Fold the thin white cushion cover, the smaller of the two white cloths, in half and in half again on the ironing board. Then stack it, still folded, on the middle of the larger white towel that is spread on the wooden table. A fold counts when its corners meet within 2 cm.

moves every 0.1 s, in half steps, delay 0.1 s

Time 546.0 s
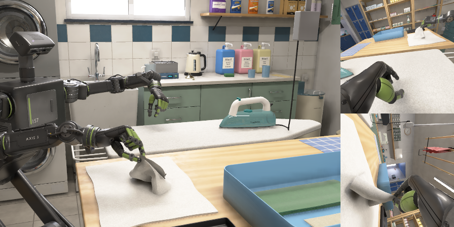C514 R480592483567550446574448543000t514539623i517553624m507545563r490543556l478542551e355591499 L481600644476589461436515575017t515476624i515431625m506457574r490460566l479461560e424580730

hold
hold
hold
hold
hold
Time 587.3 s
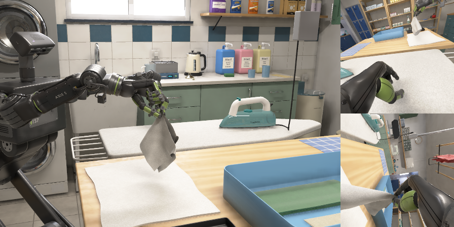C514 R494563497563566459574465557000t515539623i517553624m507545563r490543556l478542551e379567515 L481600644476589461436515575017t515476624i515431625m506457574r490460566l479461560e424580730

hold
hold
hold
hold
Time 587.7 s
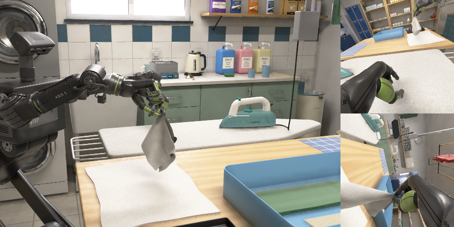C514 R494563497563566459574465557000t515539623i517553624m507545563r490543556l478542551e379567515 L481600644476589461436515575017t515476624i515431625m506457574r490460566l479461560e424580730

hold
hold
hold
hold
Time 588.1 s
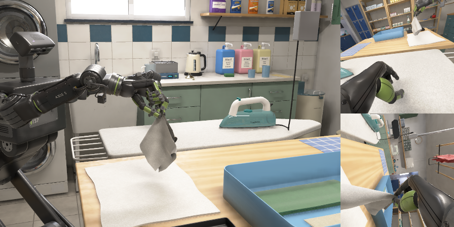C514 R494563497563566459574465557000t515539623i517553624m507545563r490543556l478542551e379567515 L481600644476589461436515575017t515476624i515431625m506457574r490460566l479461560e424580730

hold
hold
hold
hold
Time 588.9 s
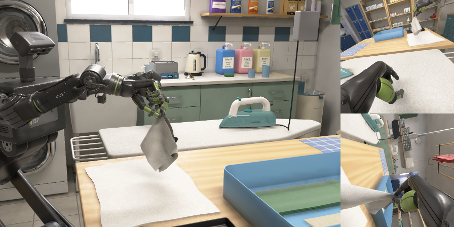C514 R494563497563566459574465557000t515539623i517553624m507545563r490543556l478542551e379567515 L481600644476589461436515575017t515476624i515431625m506457574r490460566l479461560e424580730

hold
hold
hold
hold
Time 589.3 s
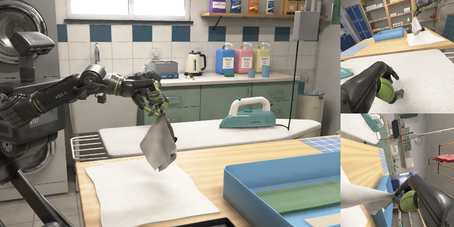C514 R494563497563566459574465557000t515539623i517553624m507545563r490543556l478542551e379567515 L481600644476589461436515575017t515476624i515431625m506457574r490460566l479461560e424580730

hold
hold
hold
hold
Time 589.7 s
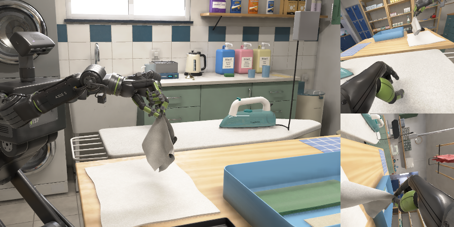C514 R494563497563566459574465557000t515539623i517553624m507545563r490543556l478542551e379567515 L481600644476589461436515575017t515476624i515431625m506457574r490460566l479461560e424580730

hold
hold
hold
hold
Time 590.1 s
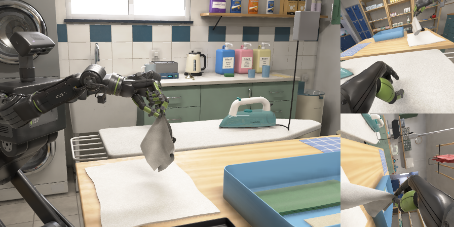C514 R494563497563566459574465557000t515539623i517553624m507545563r490543556l478542551e379567515 L481600644476589461436515575017t515476624i515431625m506457574r490460566l479461560e424580730

hold
hold
hold
hold
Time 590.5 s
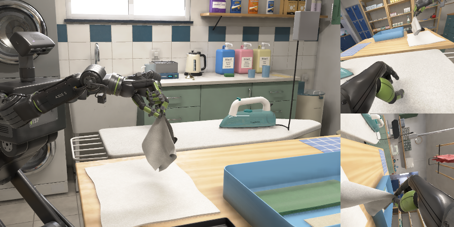C514 R494563497563566459574465557000t515539623i517553624m507545563r490543556l478542551e379567515 L481600644476589461436515575017t515476624i515431625m506457574r490460566l479461560e424580730

hold
hold
hold
hold
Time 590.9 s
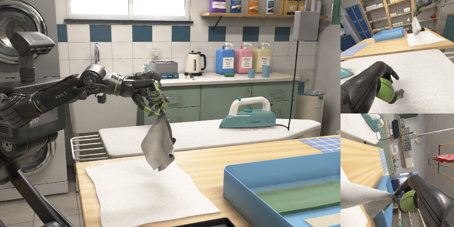C514 R494563497563566459574465557000t515539623i517553624m507545563r490543556l478542551e379567515 L481600644476589461436515575017t515476624i515431625m506457574r490460566l479461560e424580730

hold
hold
hold
R502494513500498498500
R509490526503496496500
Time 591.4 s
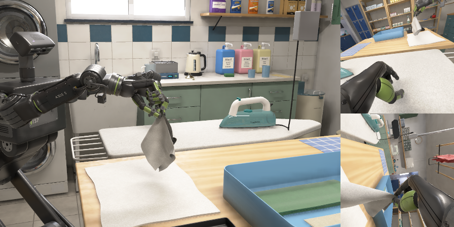C514 R494563497563566459574465557000t515539623i517553624m507545563r490543556l478542551e379567515 L481600644476589461436515575017t515476624i515431625m506457574r490460566l479461560e424580730

R515488539505494495500
R518488544505494493500
R522490545506492491500e513502517
R522492543506492491500e517500518
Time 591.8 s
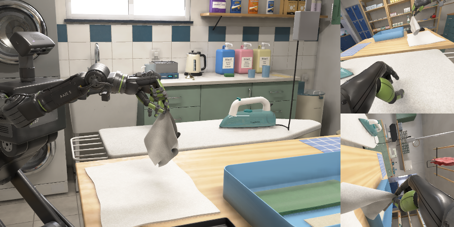C514 R497561504567565464571460559000t515539623i517553624m507545563r490543556l478542551e381567517 L481600644476589461436515575017t515476624i515431625m506457574r490460566l479461560e424580730

R523496537503492493500e518504524
R522500533503492494500e521502527
R521504527503494494500
R518504522503496494500
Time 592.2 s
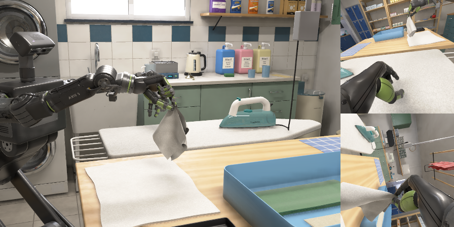C514 R503561513572563470565455561000t515539623i517553624m507545563r490543556l478542551e385567522 L481600644476589461436515575017t515476624i515431625m506457574r490460566l479461560e424580730

R513506517
R510502512500498498500
R503500507500498498500
hold
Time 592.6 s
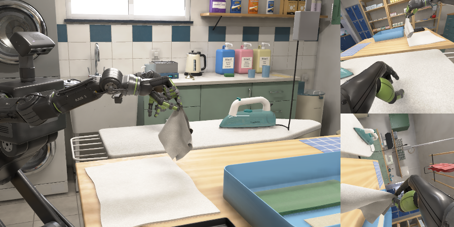C514 R507562517574561472562453562000t515539623i517553624m507545563r490543556l478542551e388568526 L481600644476589461436515575017t515476624i515431625m506457574r490460566l479461560e424580730

R496498497
hold
hold
hold
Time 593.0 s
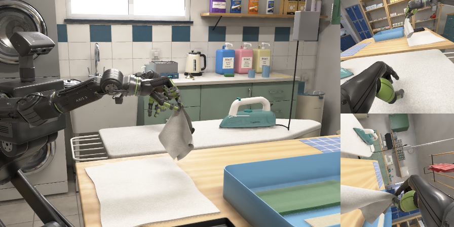C514 R508562517574561473562452562000t515539623i517553624m507545563r490543556l478542551e389568526 L481600644476589461436515575017t515476624i515431625m506457574r490460566l479461560e424580730

hold
R494496499
hold
hold
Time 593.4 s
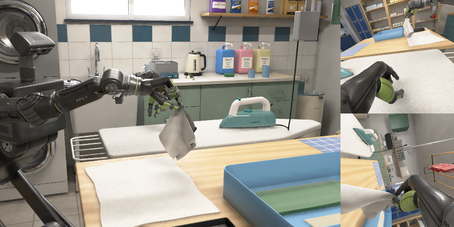C514 R508562517574561473562452562000t515539623i517553624m507545563r490543556l478542551e388568526 L481600644476589461436515575017t515476624i515431625m506457574r490460566l479461560e424580730

hold
hold
hold
hold
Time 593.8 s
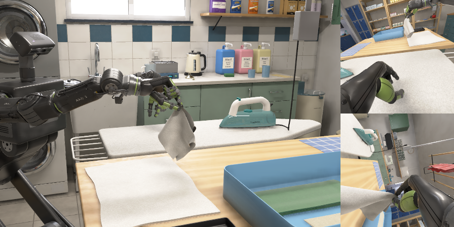C514 R508562517574561473562452562000t515539623i517553624m507545563r490543556l478542551e388568526 L481600644476589461436515575017t515476624i515431625m506457574r490460566l479461560e424580730

hold
hold
hold
hold
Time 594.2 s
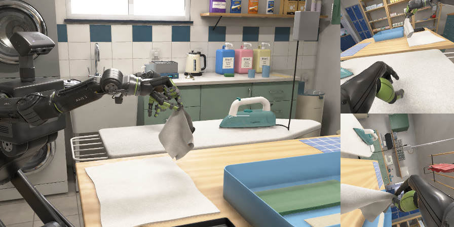C514 R508562517574561473562452562000t515539623i517553624m507545563r490543556l478542551e388568526 L481600644476589461436515575017t515476624i515431625m506457574r490460566l479461560e424580730

hold
hold
hold
hold
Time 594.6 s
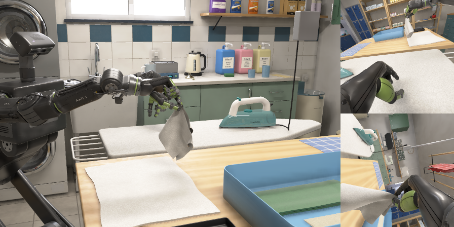C514 R508562517574561473562452562000t515539623i517553624m507545563r490543556l478542551e388568526 L481600644476589461436515575017t515476624i515431625m506457574r490460566l479461560e424580730

hold
hold
hold
hold
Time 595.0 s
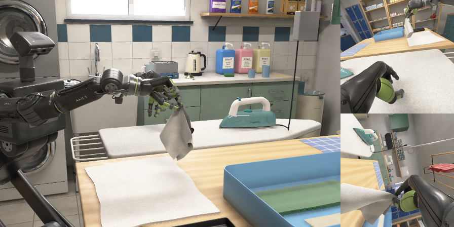C514 R508562517574561473562452562000t515539623i517553624m507545563r490543556l478542551e388568526 L481600644476589461436515575017t515476624i515431625m506457574r490460566l479461560e424580730

hold
hold
hold
hold
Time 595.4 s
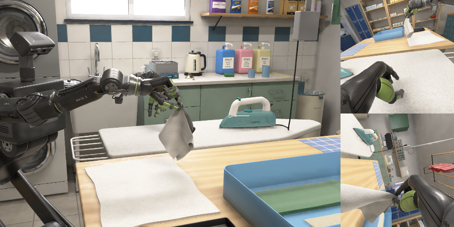C514 R508562517574561473562452562000t515539623i517553624m507545563r490543556l478542551e388568526 L481600644476589461436515575017t515476624i515431625m506457574r490460566l479461560e424580730

hold
hold
hold
hold
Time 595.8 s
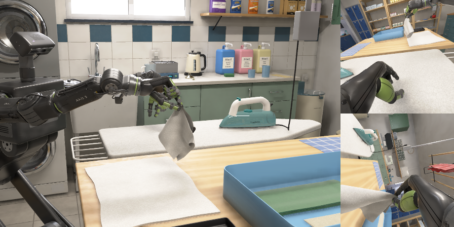C514 R508562517574561473562452562000t515539623i517553624m507545563r490543556l478542551e388568526 L481600644476589461436515575017t515476624i515431625m506457574r490460566l479461560e424580730

hold
hold
hold
hold
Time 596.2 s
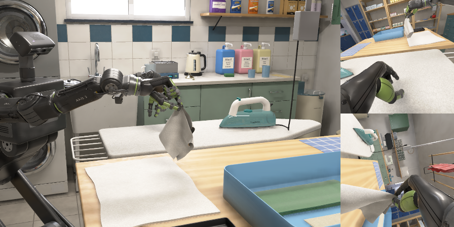C514 R508562517574561473562452562000t515539623i517553624m507545563r490543556l478542551e388568526 L481600644476589461436515575017t515476624i515431625m506457574r490460566l479461560e424580730

hold
hold
hold
hold
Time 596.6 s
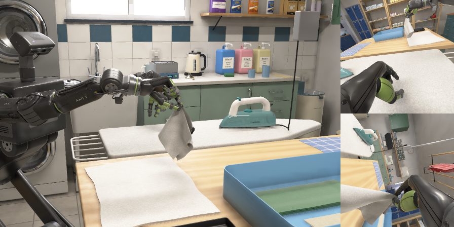C514 R508562517574561473562452562000t515539623i517553624m507545563r490543556l478542551e388568526 L481600644476589461436515575017t515476624i515431625m506457574r490460566l479461560e424580730

hold
hold
hold
hold
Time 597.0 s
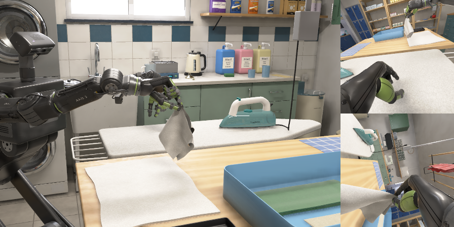C514 R508562517574561473562452562000t515539623i517553624m507545563r490543556l478542551e388568526 L481600644476589461436515575017t515476624i515431625m506457574r490460566l479461560e424580730

hold
hold
hold
hold
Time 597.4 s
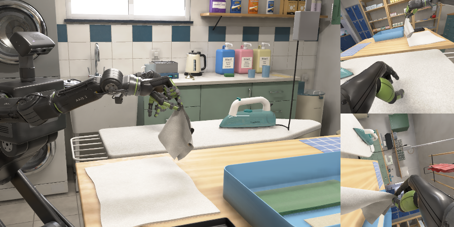C514 R508562517574561473562452562000t515539623i517553624m507545563r490543556l478542551e388568526 L481600644476589461436515575017t515476624i515431625m506457574r490460566l479461560e424580730

hold
hold
hold
hold
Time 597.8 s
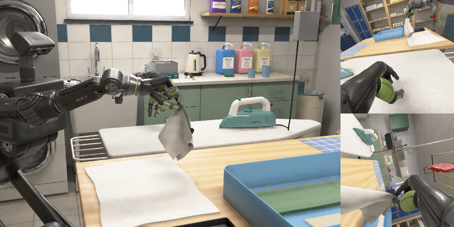C514 R508562517574561473562452562000t515539623i517553624m507545563r490543556l478542551e388568526 L481600644476589461436515575017t515476624i515431625m506457574r490460566l479461560e424580730

hold
hold
hold
hold
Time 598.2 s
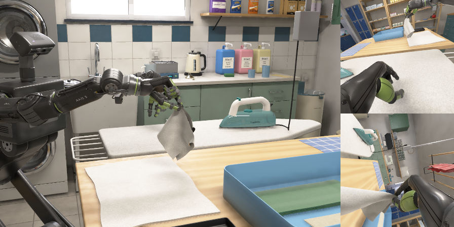C514 R508562517574561473562452562000t515539623i517553624m507545563r490543556l478542551e388568526 L481600644476589461436515575017t515476624i515431625m506457574r490460566l479461560e424580730

hold
hold
hold
Ri504478489
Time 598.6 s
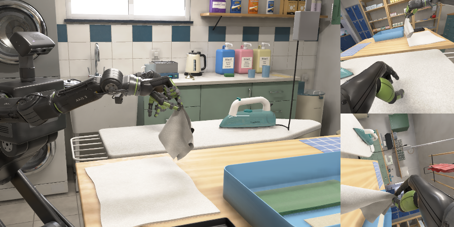C514 R508562517574561473562452562000t515539623i517553625m507545563r490543556l478542551e388568526 L481600644476589461436515575017t515476624i515431625m506457574r490460566l479461560e424580730

hold
hold
R494502499
R491510496
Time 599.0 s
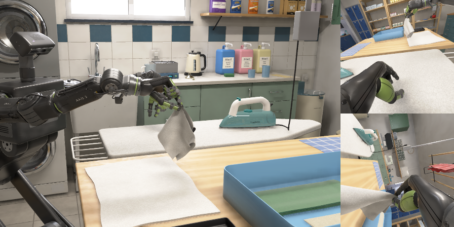C514 R508562517574561473562452562000t515539623i517553624m507545563r490543556l478542551e388568526 L481600644476589461436515575017t515476624i515431625m506457574r490460566l479461560e424580730

R488516490
R483516482
R479512482
R476512477
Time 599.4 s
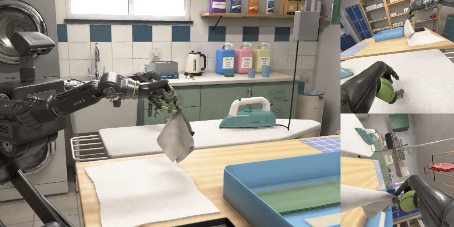C514 R506565515574561473562452562000t515539623i517553625m507545563r490543556l478542551e386571522 L481600644476589461436515575017t515476624i515431625m506457574r490460566l479461560e424580730

R474512475
R472510474
R472508474
R471508472
